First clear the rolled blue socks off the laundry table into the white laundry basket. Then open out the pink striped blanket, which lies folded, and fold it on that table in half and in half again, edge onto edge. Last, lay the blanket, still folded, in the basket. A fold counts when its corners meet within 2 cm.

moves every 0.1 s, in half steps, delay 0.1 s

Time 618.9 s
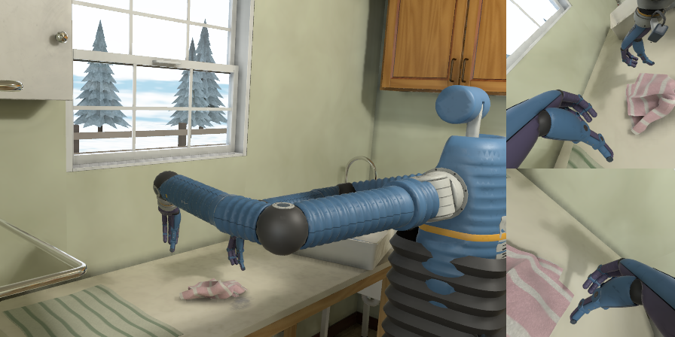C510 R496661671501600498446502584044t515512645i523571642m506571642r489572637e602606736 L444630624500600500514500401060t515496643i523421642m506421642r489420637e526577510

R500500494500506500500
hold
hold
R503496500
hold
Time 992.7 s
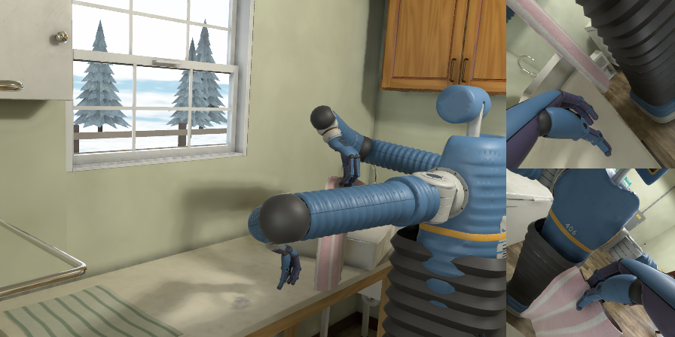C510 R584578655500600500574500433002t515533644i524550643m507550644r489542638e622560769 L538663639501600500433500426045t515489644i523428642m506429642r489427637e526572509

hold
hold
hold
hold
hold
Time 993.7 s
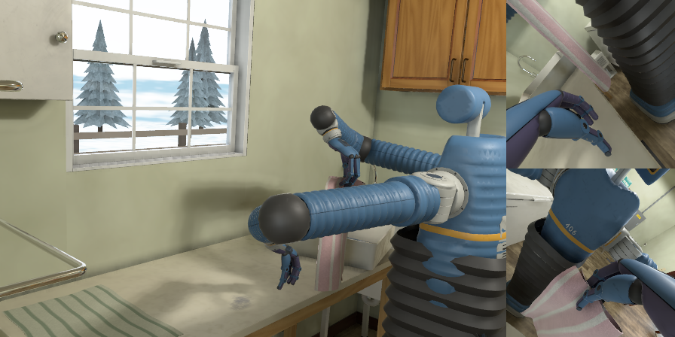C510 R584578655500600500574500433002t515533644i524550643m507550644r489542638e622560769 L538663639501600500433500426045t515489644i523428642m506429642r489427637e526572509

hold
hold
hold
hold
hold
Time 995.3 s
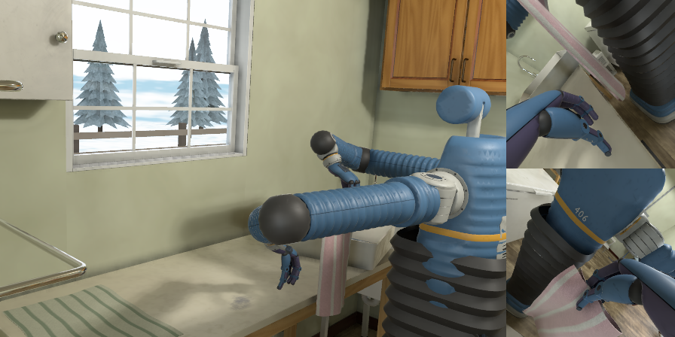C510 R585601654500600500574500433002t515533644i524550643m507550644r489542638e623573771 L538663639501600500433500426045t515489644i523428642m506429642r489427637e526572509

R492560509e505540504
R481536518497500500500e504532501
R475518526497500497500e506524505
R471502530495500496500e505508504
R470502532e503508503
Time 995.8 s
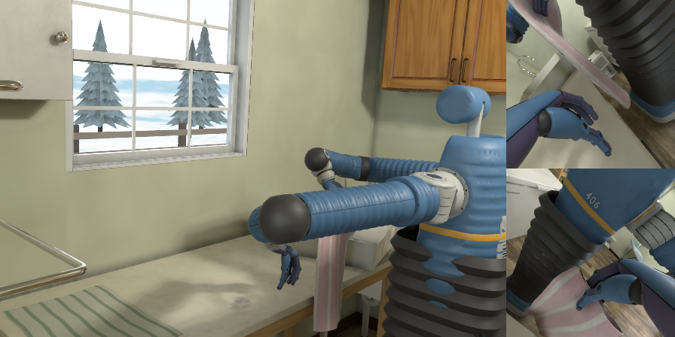C510 R581614658501600499574498433002t515533644i524550643m507550644r489542638e625582772 L538663639500600500433500426045t515489644i523428642m506429642r489427637e526572509

R468496531497500497500
R468496531497500497500
R470498532497500497500
R470496532497500497500
R466496534498500496500e495500496
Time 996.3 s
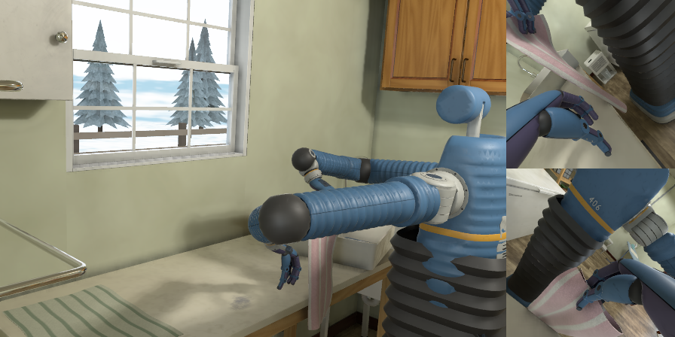C510 R572615666505600495574493433002t515533644i524550643m507550644r489542638e626585774 L538663639501600500433500426045t515489644i523428642m506429642r489427637e526572509

R464496535498500496500e492498493
R463496537497500497500e494498495
R463498537497500497500
R462496538497500497500
R463498537497500497500
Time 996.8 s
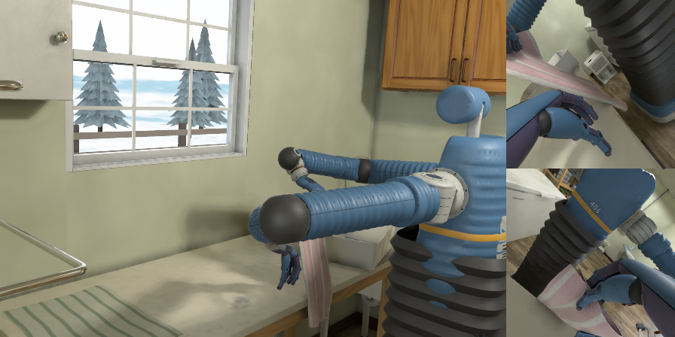C510 R562614675509599492574488433002t515533644i524550643m507550644r489542638e626585773 L538663639501600500433500426045t515489644i523428642m506429642r489427637e527572509

R463498537497500497500
R463498537498500496500e483496486
R463498537497500497500e483492486
R464502535497500497500e486482488
R468508531e485466490
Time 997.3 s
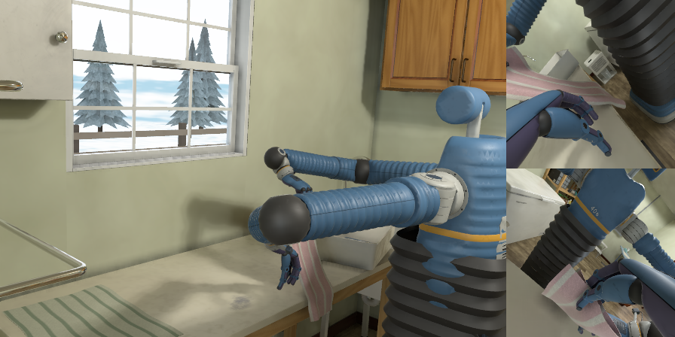C510 R552615685512599489573483434002t515533644i524550643m507550644r489542638e624585772 L538663639501600500433500426045t515489644i523428642m506429642r489427637e527573509

R474518527e489480491
R479528524e485504487
R479526521e486510485
R483530520
R486522517
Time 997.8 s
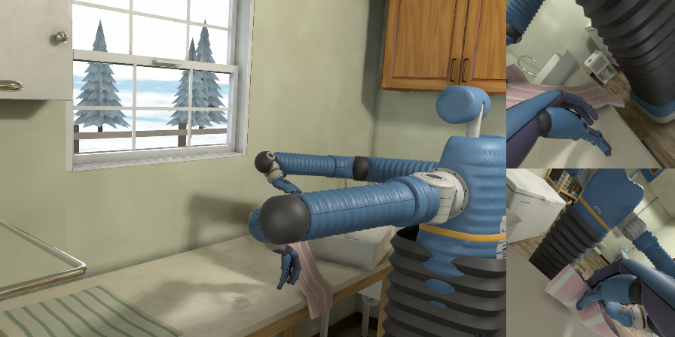C510 R544621692513598488573482434002t515533644i524550643m507550644r489542638e623582770 L538664639501600500433500426045t515489644i523428642m506429642r489427637e527573509

R492516509
hold
hold
hold
hold
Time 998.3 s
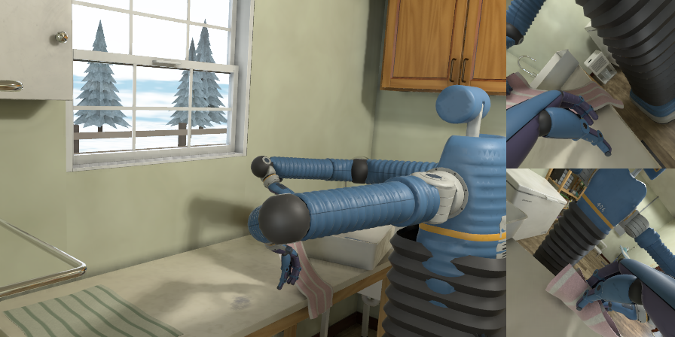C510 R541625694513598488573482434002t515533644i524550643m507550644r489542638e622584769 L538663639501600500433500426045t515489644i523428642m506429642r489427637e527572509

hold
hold
hold
hold
hold
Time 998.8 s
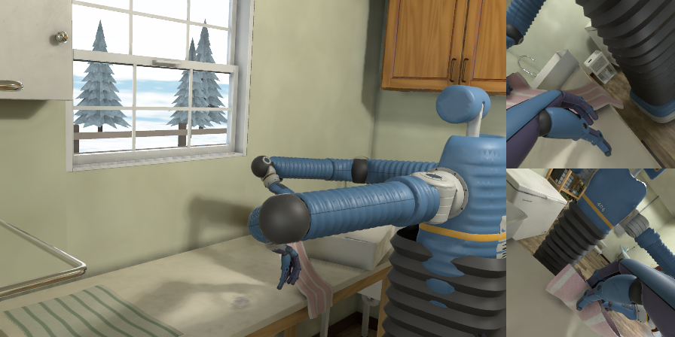C510 R541625694513598488573482434002t515533644i524550643m507550644r489542638e622584769 L538663639501600500433500426045t515489644i523428642m506429642r489427637e527572509

hold
hold
hold
hold
hold
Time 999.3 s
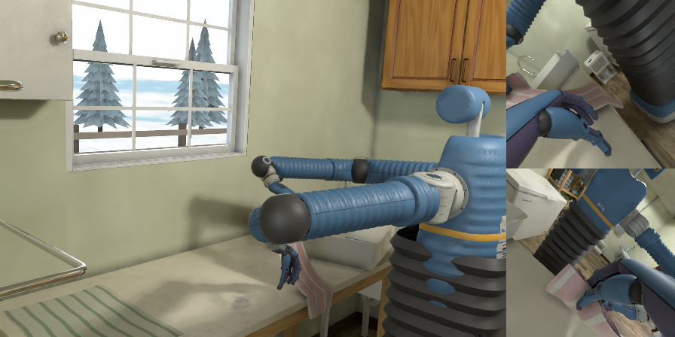C510 R541625694513598488573482434002t515533644i524550643m507550644r489542638e622584769 L538663639501600500433500426045t515489644i523428642m506429642r489427637e527572509

hold
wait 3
R495500509
R486504517
R482506521502500501500
R483504520e488496487
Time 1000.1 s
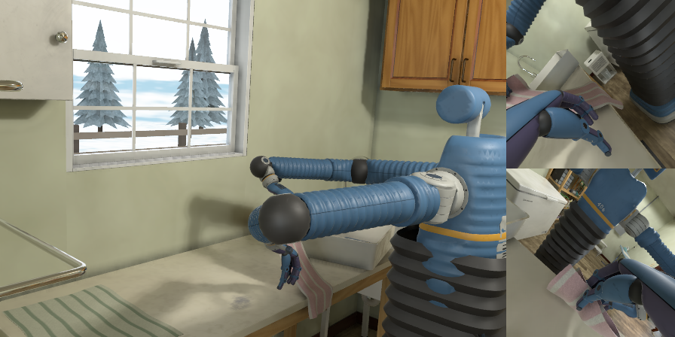C510 R539625696513598488573482434002t515533644i524550643m507550644r489542638e621584769 L538663639501600500433500426045t515489644i523428642m506429642r489427637e526572509

R483504520e486496485
R481504518e483496483
R483506517502500501500e485492484
R486504517e488488487
R492500512e491492489
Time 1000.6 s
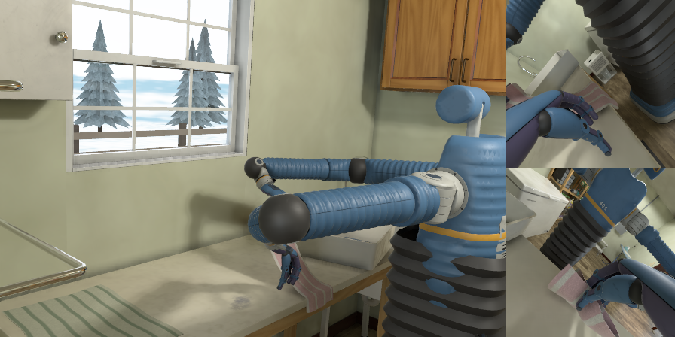C510 R534628701513599489573483434002t515533644i524550643m507550644r489542638e619583767 L538663639501600500433500426045t515489644i523428642m506429642r489427637e527572509

R499498504e492498491
Re494500492
hold
hold
hold
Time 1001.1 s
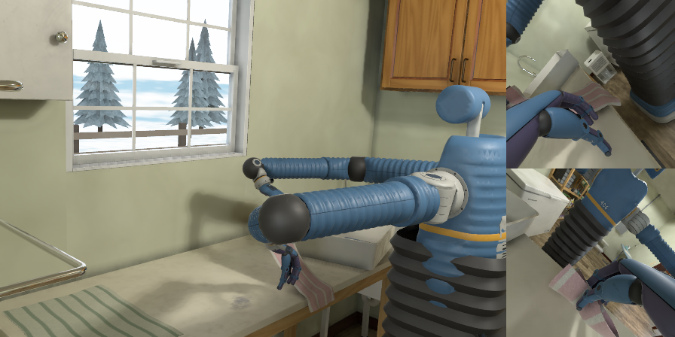C510 R532628702512599489573484434002t515533644i524550643m507550644r489542638e619581766 L538663639501600500433500426045t515489644i523428642m506429642r489427637e527572509

hold
hold
hold
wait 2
R493498508500500503500
R486500517502500504500
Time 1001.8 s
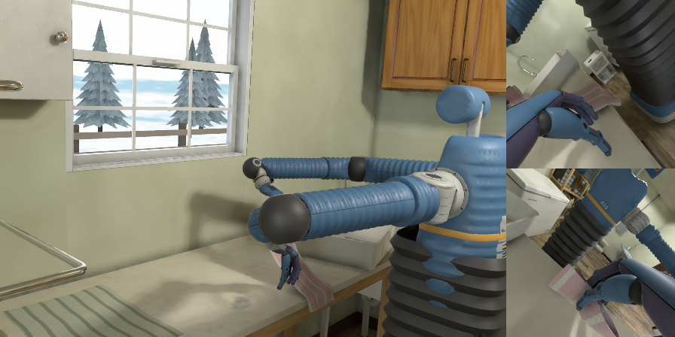C510 R532628702512599489573484434002t515533644i524550643m507550644r489542638e619581766 L538663639501600500433500426045t515489644i523428642m506429642r489427637e527572509

R482500521505500504500
R480500520505500504500
R480498520505500504500
R484498518505500504500e483490483
R491498511
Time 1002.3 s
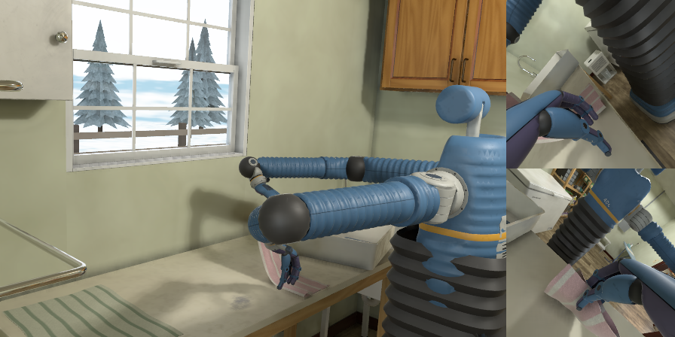C510 R527629707509599492574488433002t515533644i524550643m507550644r489542638e617581764 L538663639501600500433500426045t515489644i523428642m506429642r489427637e527572509

hold
hold
R504496501
hold
hold
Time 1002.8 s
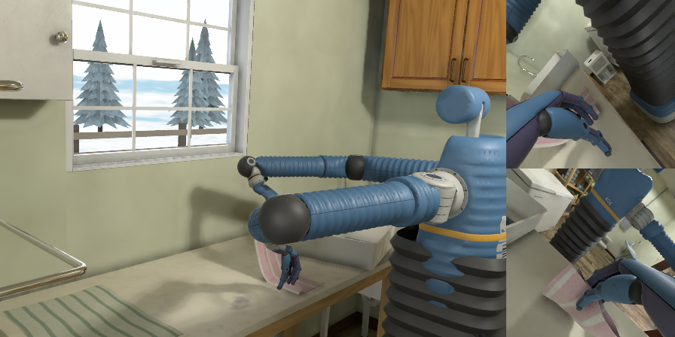C510 R525630709508599493574489433002t515533644i524550643m507550644r489542638e616579764 L538663639501600500433500426045t515489644i523428642m506429642r489427637e527572509

hold
hold
hold
hold
hold
R510510488503500505500 L491496508
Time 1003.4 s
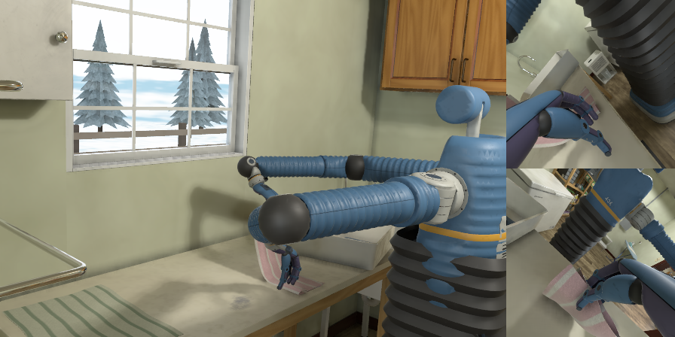C510 R525630708508599493574489433002t515533644i524550643m507550644r489542638e616579764 L538663639501600500433500426045t515489644i523428642m506429642r489427637e527572509

R517522475508500509500 L476496516
R523522467512500513500 L469496521
R530516465514500517500 L470496519
R537514463516500519500e517492517 L471496518
R541514459516500519500e515488516 L476496516
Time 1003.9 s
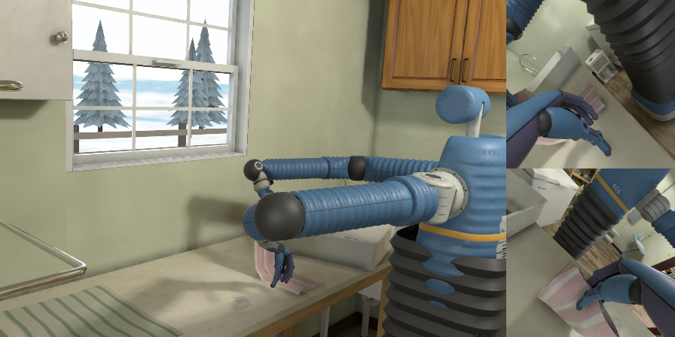C510 R528635703499600501574502433002t515533644i524550643m507550644r489542638e619580767 L531663643501600500433500426045t515489644i523428642m506429642r489427637e524572513

R544514456517498520500e511484512 L487496509
R544520459519500521500e509490511
R544520459519500521500e506492508
R545522457519500521500e503494503 Le496500502
R547528458519500521500e500492500
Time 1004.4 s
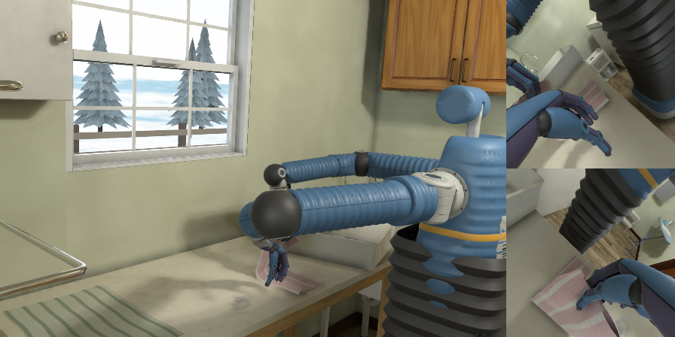C510 R538640693480596518572527436002t515533644i524550643m507550644r489542638e624576772 L528663645501600500433500426045t515489644i523428642m506429642r489427637e522572515

R544522461519500521500e498482499
R546538463517500520500e494494495
R541536464517500520500e489496491 L502496501
R540536466517500520500 Le497496503
R540538466517498520500
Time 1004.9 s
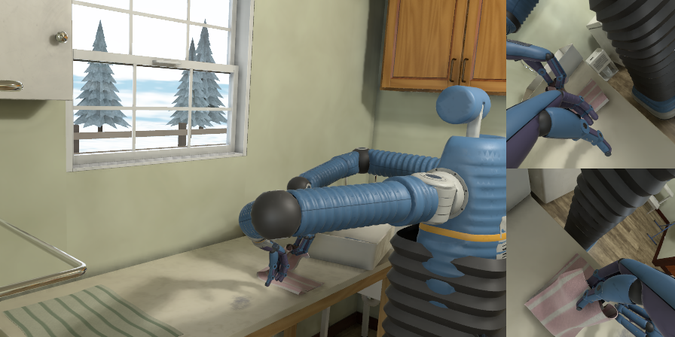C510 R548649683462586534564551442002t515533644i524550643m507550644r489542638e623572772 L528663645501600500433500426045t515489644i523428642m506429642r489427637e522572515

R536532470516498519500
R532538475512500513500
R525536480511500512500
R524536481511500512500
R524534481511500512500
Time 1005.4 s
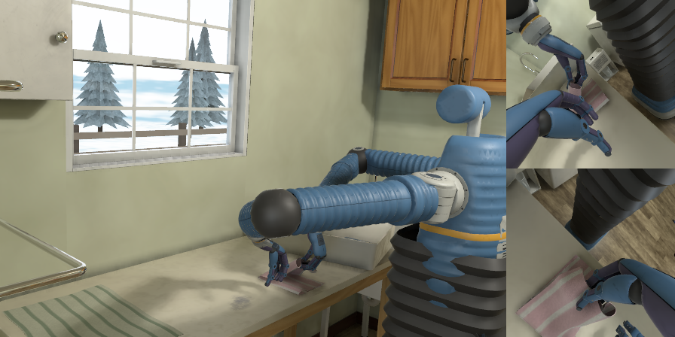C510 R555658677450574545555567450002t515533644i524550643m507550644r489542638e619573767 L528663645501600500433500426045t515489644i523428642m506429642r489427637e522571516

R522530484509500511500
R515516489505500507500
R507504495
hold
hold
